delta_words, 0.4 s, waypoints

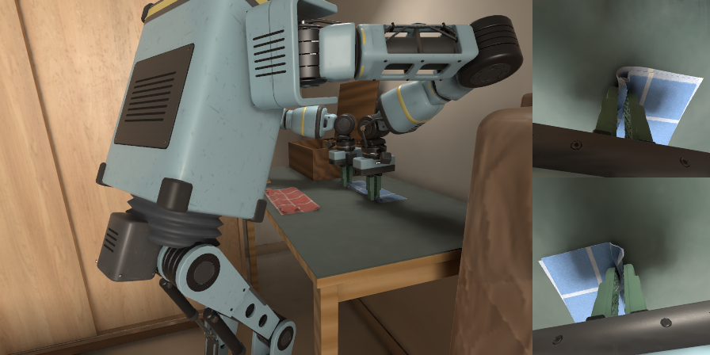R 312 279 817, 4 100 1, -97 4 -24, 8. L 274 279 974, 4 100 1, 97 -4 24, 10. Base. Camera 1073, -1 24 97, 100 6 0

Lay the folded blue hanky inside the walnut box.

R right 5 down 2 away 1 tipaway 0 close 6 L right 5 down 3 away 1 tipaway 0 close 5 B500500500
